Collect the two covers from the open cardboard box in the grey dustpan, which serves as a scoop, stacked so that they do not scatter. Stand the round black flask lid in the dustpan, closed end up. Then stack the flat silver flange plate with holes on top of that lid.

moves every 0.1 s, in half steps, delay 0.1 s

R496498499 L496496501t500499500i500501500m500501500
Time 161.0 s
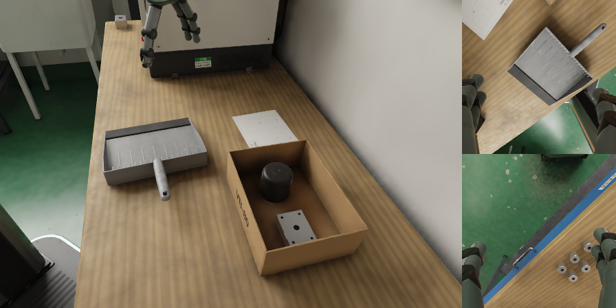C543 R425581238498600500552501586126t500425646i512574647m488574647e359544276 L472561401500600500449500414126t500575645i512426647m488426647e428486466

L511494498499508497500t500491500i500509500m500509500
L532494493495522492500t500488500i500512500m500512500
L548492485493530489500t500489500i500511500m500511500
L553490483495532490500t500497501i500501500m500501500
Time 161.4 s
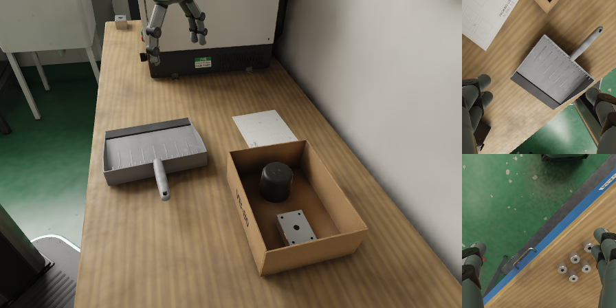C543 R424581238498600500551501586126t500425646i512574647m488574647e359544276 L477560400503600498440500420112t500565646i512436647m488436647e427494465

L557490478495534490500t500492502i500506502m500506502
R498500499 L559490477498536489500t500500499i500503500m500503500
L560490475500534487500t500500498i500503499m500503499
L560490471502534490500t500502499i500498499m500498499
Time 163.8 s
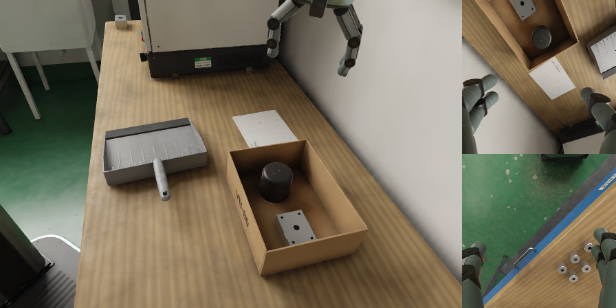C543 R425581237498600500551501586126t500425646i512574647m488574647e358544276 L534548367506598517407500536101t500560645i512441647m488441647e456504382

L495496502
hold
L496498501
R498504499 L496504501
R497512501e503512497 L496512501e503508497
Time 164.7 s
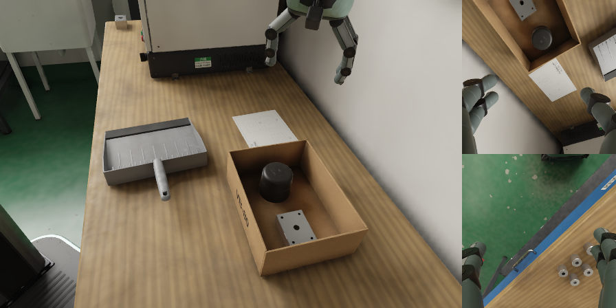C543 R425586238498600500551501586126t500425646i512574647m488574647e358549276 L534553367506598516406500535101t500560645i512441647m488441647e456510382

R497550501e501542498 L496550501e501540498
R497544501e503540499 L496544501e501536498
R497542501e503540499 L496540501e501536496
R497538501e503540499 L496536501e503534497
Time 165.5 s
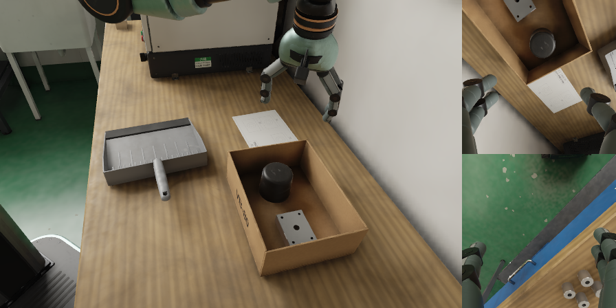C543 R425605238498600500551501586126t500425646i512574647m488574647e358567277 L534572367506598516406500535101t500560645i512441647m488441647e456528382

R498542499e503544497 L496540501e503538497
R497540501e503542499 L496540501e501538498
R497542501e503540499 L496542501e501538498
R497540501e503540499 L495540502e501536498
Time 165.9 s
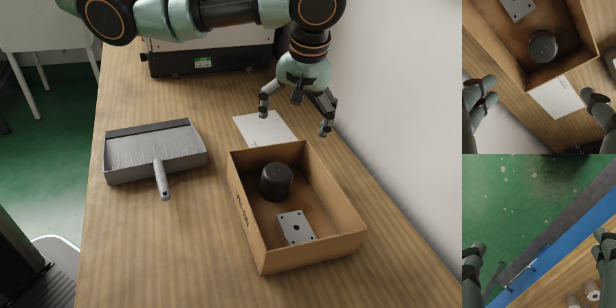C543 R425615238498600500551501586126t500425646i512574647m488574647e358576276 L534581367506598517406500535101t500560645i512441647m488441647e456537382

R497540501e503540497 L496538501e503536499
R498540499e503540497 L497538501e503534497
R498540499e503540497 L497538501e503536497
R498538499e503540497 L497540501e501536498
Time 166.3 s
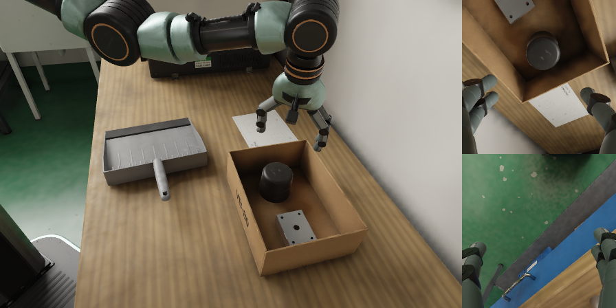C543 R425624238498600500551501586126t500425646i512574647m488574647e358585276 L534590367506598516406500535101t500560645i512441647m488441647e456546382

R497540501e503540499 L496540501e501536498
R497538501e503540499 L496538501e501536496
R497538501e503540499 L496536501e501536496
R498540499e503540497 L496538501e501536496
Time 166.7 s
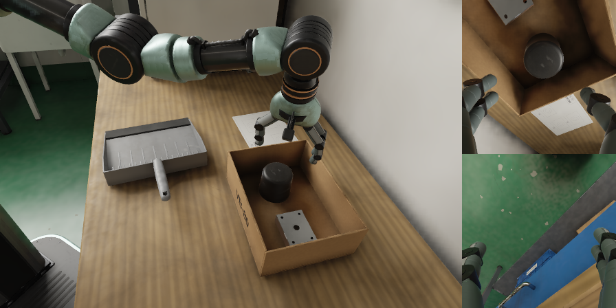C543 R425632238498600500551501586126t500425646i512574647m488574647e358594276 L534599367506598516406500535101t500560645i512441647m488441647e456555382

R498536499e503540497 L496536501e503534497
R498526499e505538498 L497526501e503530497
R497514501e505524498 L497514501e503518497
hold
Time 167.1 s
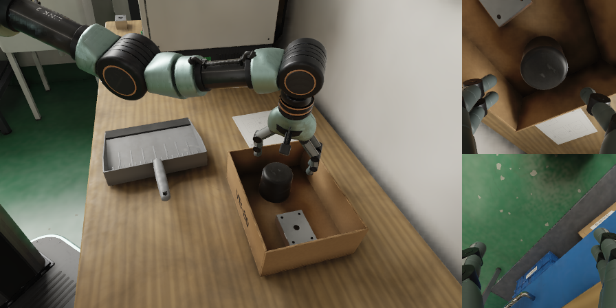C543 R425640238498600500551501586126t500425646i512574647m488574647e358602276 L534607367506598517406500535101t500560645i512441647m488441647e456563382

hold
hold
hold
hold
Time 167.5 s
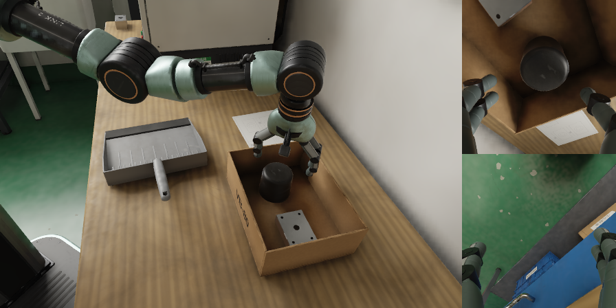C543 R424641238498600500551501586126t500425646i512574647m488574647e359604276 L534607367507598516406500535101t500560645i512441647m488441647e456565382

L494508498500486500500
L493516495500470500500
L491518495500462500500
L491518495500464500500
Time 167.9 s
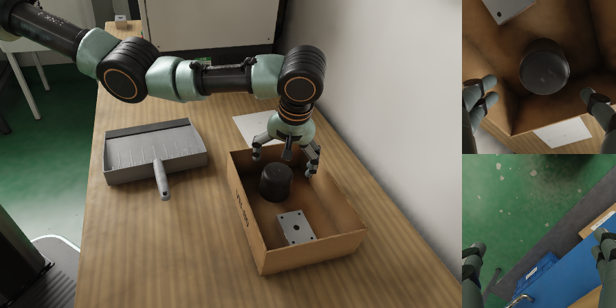C543 R424641238498600500551501586126t500425646i512574647m488574647e359604276 L533610367504598517403500525101t500560645i512441647m488441647e456564381

L489526494500470500500
L489530494500478500500
L489526494498488499500
L489520494
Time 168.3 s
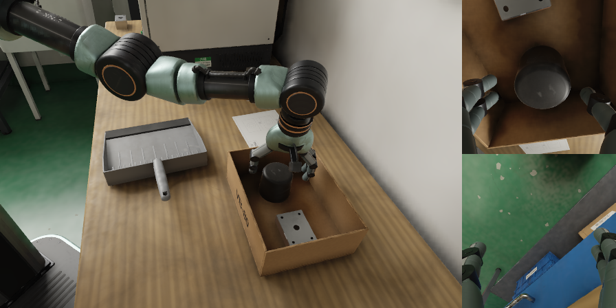C543 R424641238498600500551501586126t500425646i512574647m488574647e359604276 L532615365500598518400500504101t500560645i512441647m488441647e457561380

L493510495
hold
hold
hold
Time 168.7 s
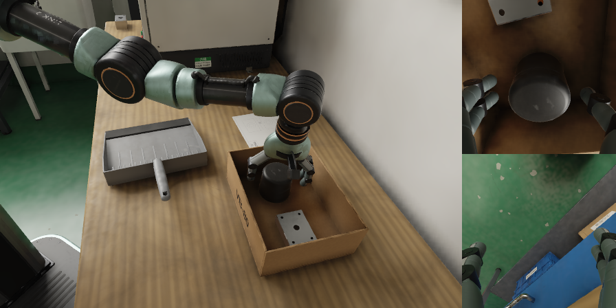C543 R424641238498600500551501586126t500425646i512574647m488574647e359604276 L531618364500599517400500502101t500560645i512441647m488441647e456563379

hold
L495498502
L492496504
hold
L495496502
hold
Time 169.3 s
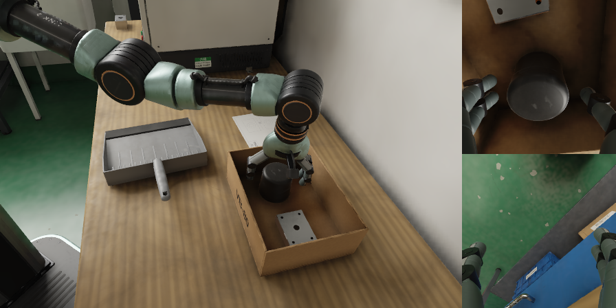C543 R424641238498600500551501586126t500425646i512574647m488574647e359604276 L531618365500599517400500502101t500560645i512441647m488441647e456564380

L496496501
Lt500497500i500501500m500501500
Lt500488500i500509500m500509500
Lt500487500i500511500m500511500
Li500511500m500511500
Lt500495500i500511500m500511500
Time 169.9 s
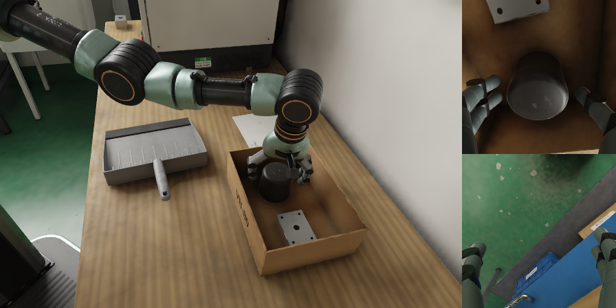C543 R424641238498600500551501586126t500425646i512574647m488574647e359604276 L531618365500599517400500502085t500551646i512448647m488448647e456564380

Lt500497500i500505500m500505500
Lt500496500i500505500m500505500
Lt500502500
Lt500493500i500510499m500510499
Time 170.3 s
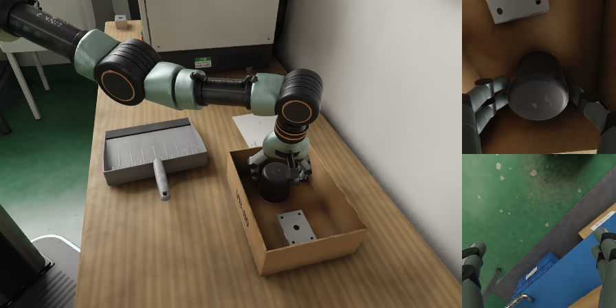C543 R424641238498600500551501586126t500425646i512574647m488574647e359604276 L531618365500599517400500502071t500545646i512456647m488457647e456564380

Lt500484498i500517498m500517498
Lt500481498i500517498m500517498
Lt500483498m500514498
Lt500488499i500510499m500510499
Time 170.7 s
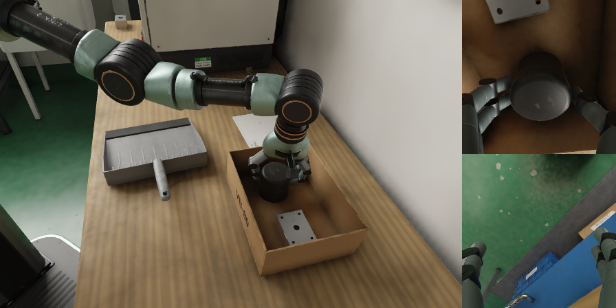C543 R424641238498600500551501586126t500425646i512574647m488574647e359604276 L531618365500599517400500502065t500545646i512462647m488462646e456564380

L496480501t500492499i500508499m500507499
L496456501t500495500i500506500m500505500
L496434501t500496500i500504500m500503500
L496420501t500497500i500503500
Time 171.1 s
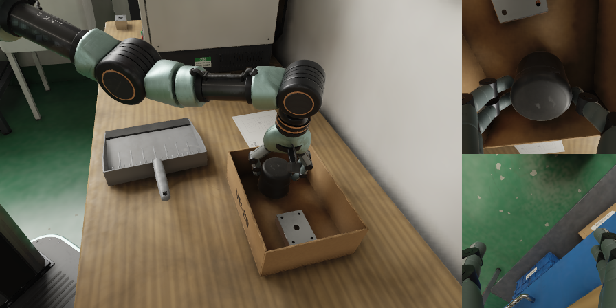C543 R425641238498600500551501586126t500425646i512574647m488574647e359604276 L531612364500599517400500502067t500546645i512461647m488462647e456564380

L496418501
L496426501
L496442501t500496500
L498452499t500495500
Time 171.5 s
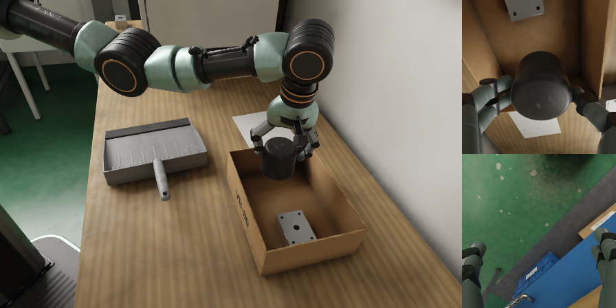C543 R424641238498600500551501586126t500425646i512574647m488574647e359604276 L530597364500599517400500502067t500546645i512461647m488462647e457559379

L497472501
L497488501
hold
hold
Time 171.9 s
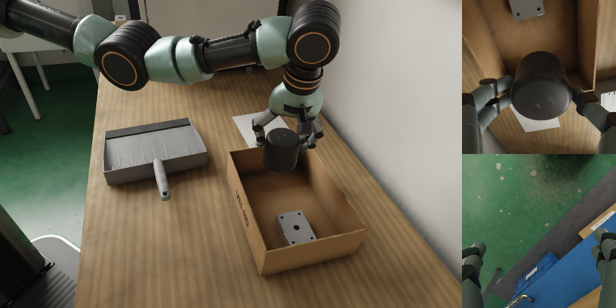C543 R424641238498600500551501586126t500425646i512574647m488574647e359604276 L531592364500599517400500502067t500546645i512461647m488462647e458556379

L504500506488498491500
L510502512474496484500
L507502522466498481500
R499498502 L499498525467500479500
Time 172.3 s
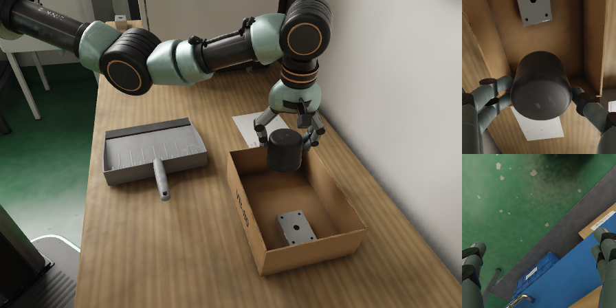C543 R424641238498600500551501586126t500425646i512574647m488574647e359604276 L533593366507600505400507500067t500546645i512461647m488462647e458561383

L485492529470504478500
L467488533471510479500
L440482538477516481500
L417482542485520484500
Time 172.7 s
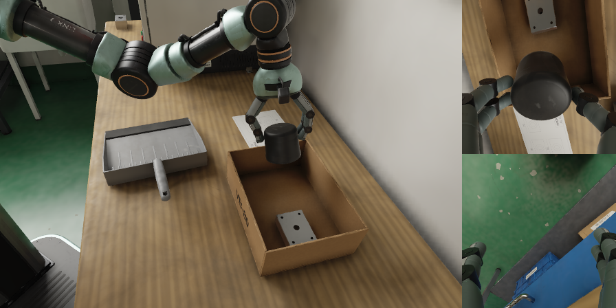C543 R425641238498600500551501586126t500425646i512574647m488574647e359604276 L529592371523596484403523501067t500546645i512461647m488462647e453575402

L401486543495522490500
L393492542506522496500
L393500538513522500500
L391506535518522502500
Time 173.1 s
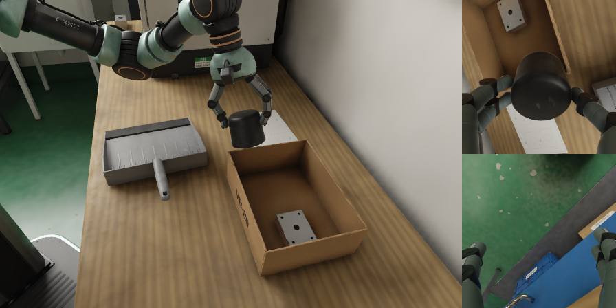C543 R425641238498600500551501586126t500425646i512574647m488574647e359604276 L508589380527594479406531516067t500546645i512461647m488462647e443580429

L393510538523522506500
L397514537524520509500
L397520537528518510500
L399526538528518510500
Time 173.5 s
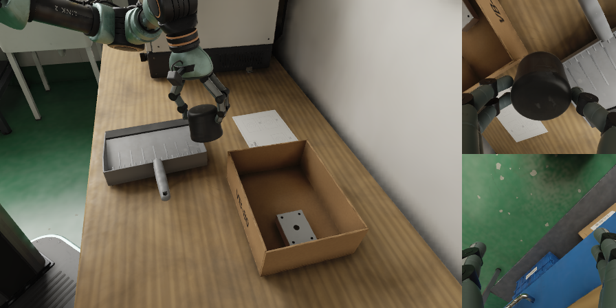C543 R425641238498600500551501586126t500425646i512574647m488574647e359604276 L484593388520598494409521537067t500546645i512461647m488462647e434569452

L402536537529518513500
L408548537528516512500
L425560530521512512500
L441570528517508511500
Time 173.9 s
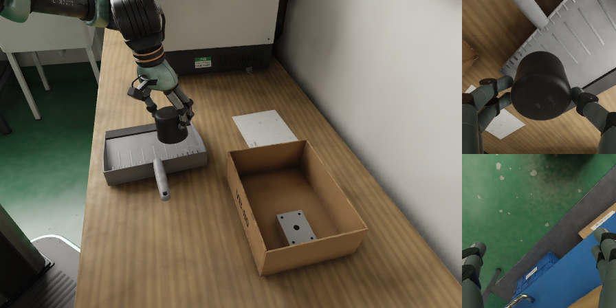C543 R425641238498600500551501586126t500425646i512574647m488574647e359604276 L465604396513599511414506550067t500546645i512461647m488462647e428562461

L464566517510504508500
L482558508
L493544502502500501500
L496528499
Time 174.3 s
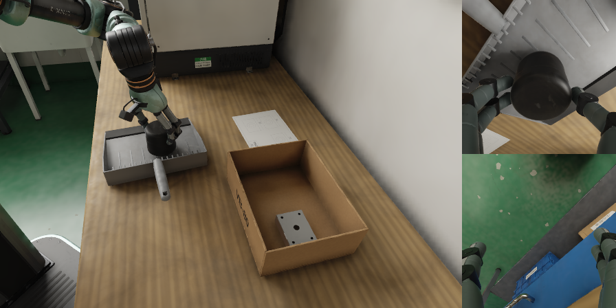C543 R425641238498600500551501586126t500425646i512574647m488574647e359604276 L460615398509598515414500552067t500546645i512461647m488462647e423571460

L496510499502500501500
L497500501
hold
hold
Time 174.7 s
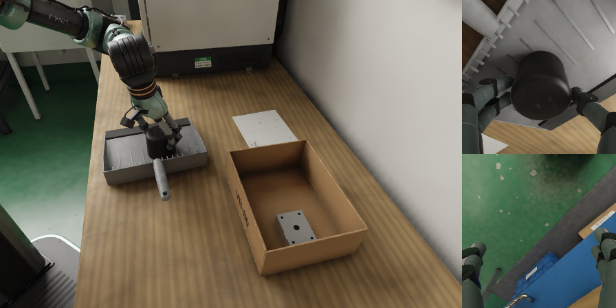C543 R425641238498600500551501586126t500425646i512574647m488574647e359604276 L460618398509598516414499552067t500546645i512461647m488462647e420579457

hold
hold
L498498499
hold
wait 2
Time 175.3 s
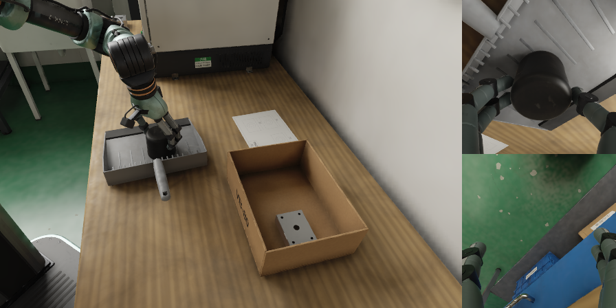C543 R425641238498600500551501586126t500425646i512574647m488574647e359604276 L460618397509598516414499552067t500546645i512461647m488462647e420579456

Lt500498500i500502500m500502500
L499496502t500499500i500500501m500500501
L499494502t500502500i500498500m500498500
L497490501t500503500i500497500m500497500
L496472501t500504500i500496499m500496499
L498450499498498499500t500508500i500490500m500489500
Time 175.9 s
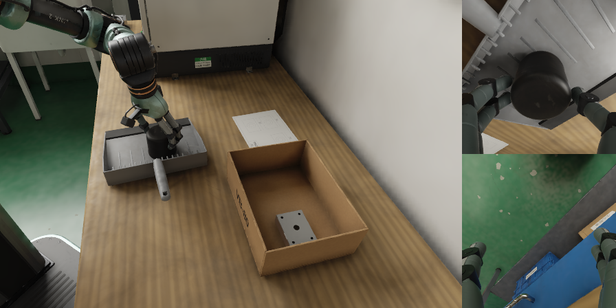C543 R425641238498600500551501586126t500425646i512574647m488574647e359604276 L460617398509598516414499552071t500548645i512459647m488460647e421578457

L511428493492494497500t500510500i500486500m500485500
L524418485487490495500t500506500m500488500
L540430476481482493500
L552450468477476494500
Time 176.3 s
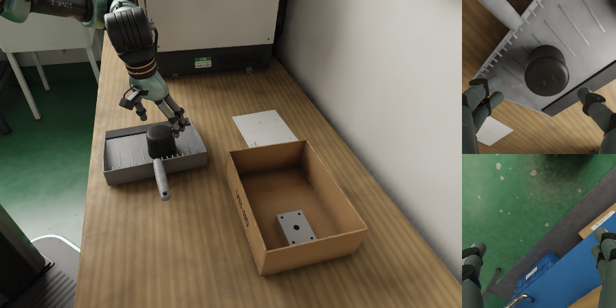C543 R425641238498600500551501586126t500425646i512574647m488574647e359604276 L463604396510599511412504548093t500557646i512447647m488446647e428562461

L560468464474474495500
L562478463474474497500
L565486462471474498500
L567492461473474499500
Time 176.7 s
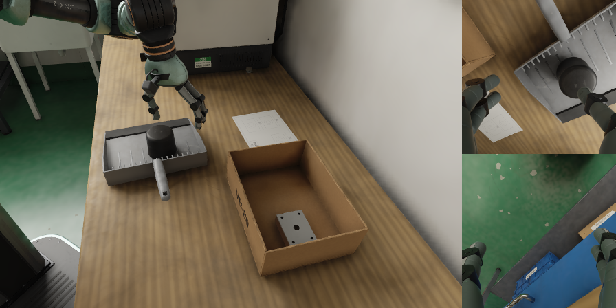C543 R425641238498600500551501586126t500425646i512574647m488574647e359604276 L475596388513599496406514530095t500557646i512445647m488444647e432568454

L571494458473472499500
L571494456475472499500
L575496451474472501500
L579498446476472502500
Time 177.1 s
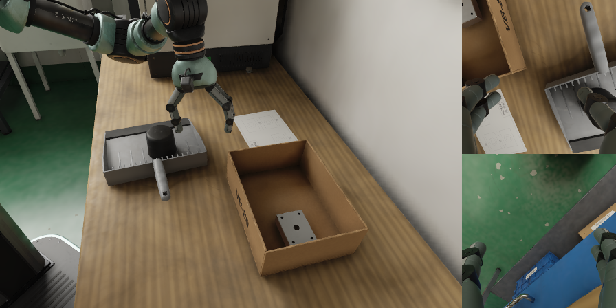C543 R425641238498600500551501586126t500425646i512574647m488574647e359604276 L491595379515597479402517507095t500557646i512445647m488444647e436579442

L586500440479470505500
L587502436483470506500
L584506433488472509500
L581508429493474508500
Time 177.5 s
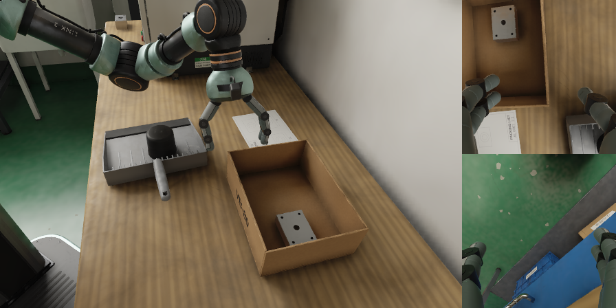C543 R425641238498600500551501586126t500425646i512574647m488574647e359604276 L509596367516593467402511484095t500557646i512445647m488444647e444584420

L579514424497476508500
L572524424502478507500
L564542430503482503500
L556558440504488499500
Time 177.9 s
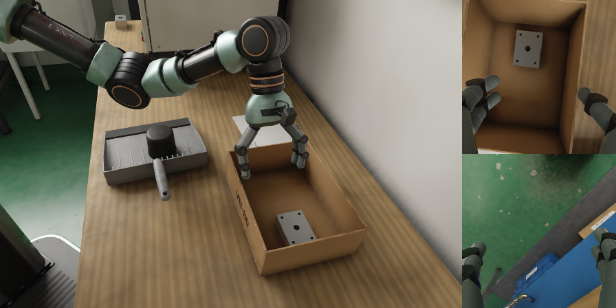C543 R425641238498600500551501586126t500425646i512574647m488574647e359604276 L526599351515593467406503467095t500557646i512444647m488444647e451579396

L541566457503492497500
L527562474
L516552487
L506536494501500498500
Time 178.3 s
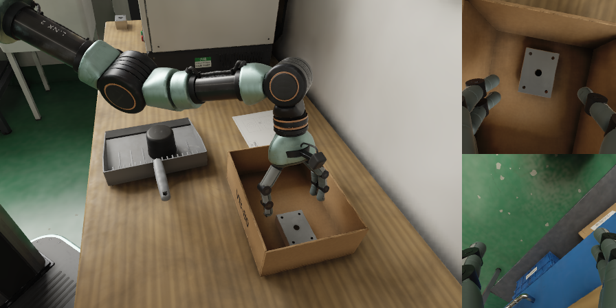C543 R425641238498600500551501586126t500425646i512574647m488574647e359604276 L536612341516594470408503462095t500557646i512444647m488444647e453572385

L501520498
hold
hold
hold
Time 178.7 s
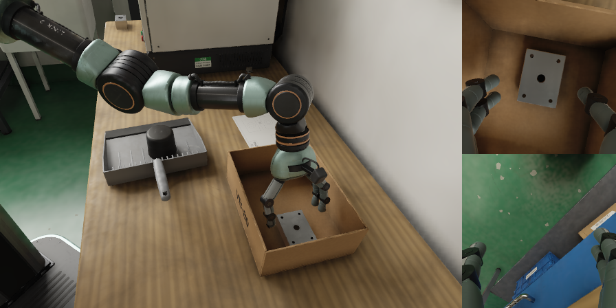C543 R425641238498600500551501586126t500425646i512574647m488574647e359604276 L537618340516594470408504462095t500557646i512444647m488444647e453571383

hold
hold
L498516499
L498532495
L498538495498502499500
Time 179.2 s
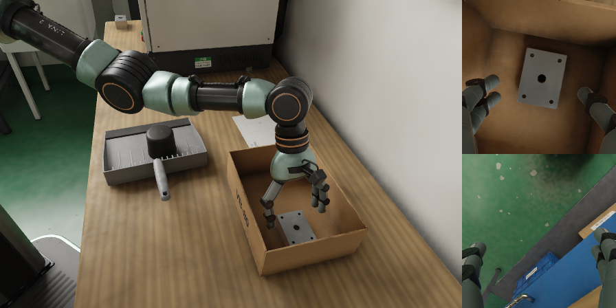C543 R425641238498600500551501586126t500425646i512574647m488574647e359604276 L537620340516594470408504462095t500557646i512444647m488444647e453572383

L498530495498502499500
L496522499
L496512499
hold
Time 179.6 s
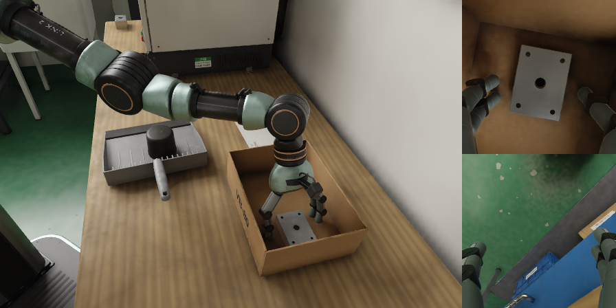C543 R425641238498600500551501586126t500425646i512574647m488574647e359604276 L537627339516594469407503462095t500557646i512444647m488444647e453572382

hold
hold
Lt500495500i500503500m500504500
Lt500487500i500511500m500511500
Lm500512500
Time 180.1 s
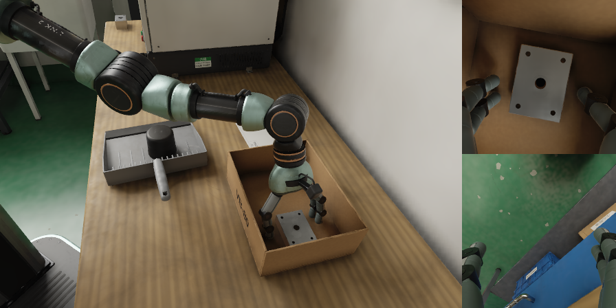C543 R425641238498600500551501586126t500425646i512574647m488574647e359604276 L537627339516594469407504462092t500555646i512446647m488445647e453572382

Li500511500m500512500
L497496501t500496500i500511500m500512500
L497476501t500497500i500511500m500512500
L496452501t500496500i500511500m500512500
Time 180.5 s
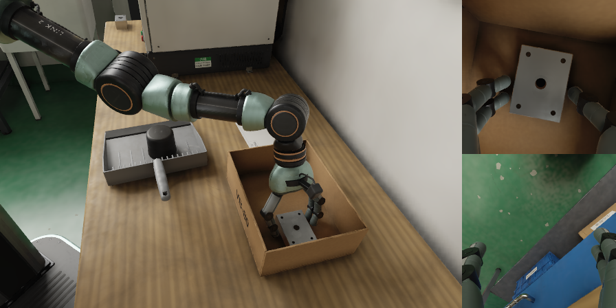C543 R425641238498600500551501586126t500425646i512574647m488574647e359604276 L537626339516594469407504463068t500544646i512460647m488458647e453571382

L498428499t500494500i500505500m500505500
L497416501t500497500i500501499m500501500
L497418501t500490499i500508498m500507499
L496434501t500497500i500502500m500503500
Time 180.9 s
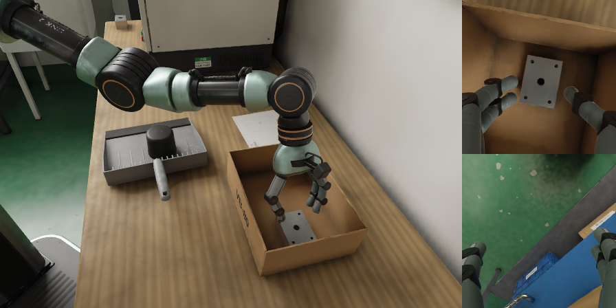C543 R425641238498600500551501586126t500425646i512574647m488574647e359604276 L538612339516594469407504462056t500539646i512467647m488465647e454570383

L497446501t500495500m500504500
L499458502t500495499i500503500m500503500
L497476501t500487497i500509498m500509498
Lt500498500i500501500m500502500
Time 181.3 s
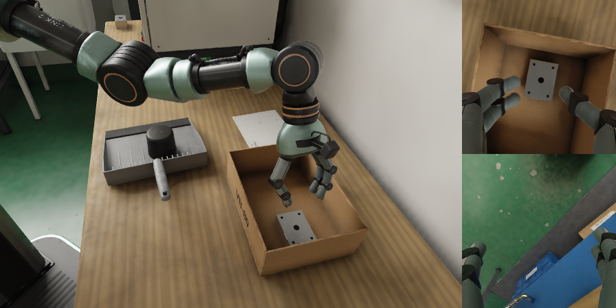C543 R425641238498600500551501586126t500425646i512574647m488574647e359604276 L538602339516594469407504462044t500532645i512471646m488470646e455566382

Lt500502501i500496501m500498501
Li500494501
Lt500505501i500495501m500495501
Lt500512500i500488500m500488500
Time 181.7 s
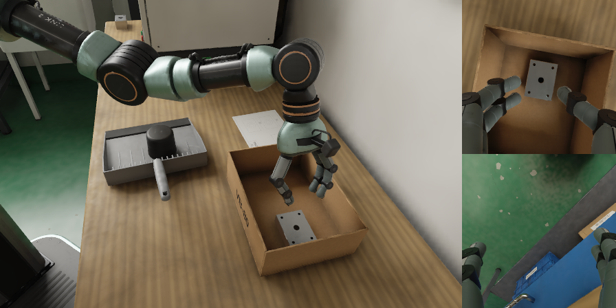C543 R425641238498600500551501586126t500425646i512574647m488574647e359604276 L538602339516594469407504462044t500531645i512470647m488470647e456566382

Lt500519500i500481500m500481500
Lt500522500i500477500m500477500
Lt500516500
hold
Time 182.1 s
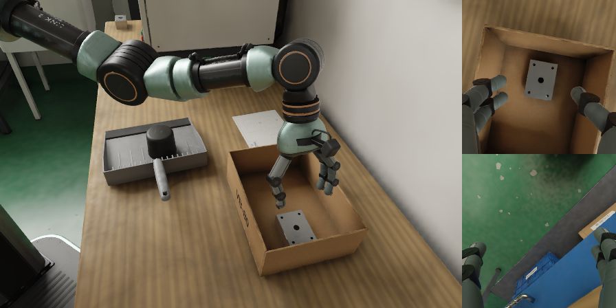C543 R425641238498600500551501586126t500425646i512574647m488574647e359604276 L538602339516594469407503462085t500552646i512450647m488450647e456566382

Li500497499
hold
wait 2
L497502501
L497528497
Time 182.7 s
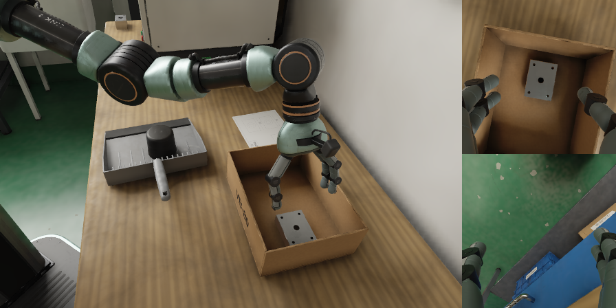C543 R425641238498600500551501586126t500425646i512574647m488574647e359604276 L538602339516594469407503463095t500557646i512444646m488444647e456566382

L498558495500502500500
L498578495502504501500
L498582495502504501500
L496572494
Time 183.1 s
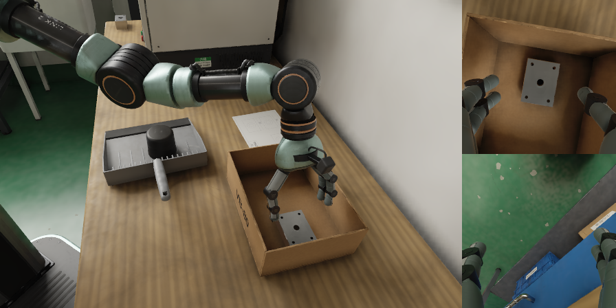C543 R425641238498600500551501586126t500425646i512574647m488574647e359604276 L538615338515594470407503464095t500557646i512444646m488444647e455568381

L495554496
L496536499
L496522499
L498508499
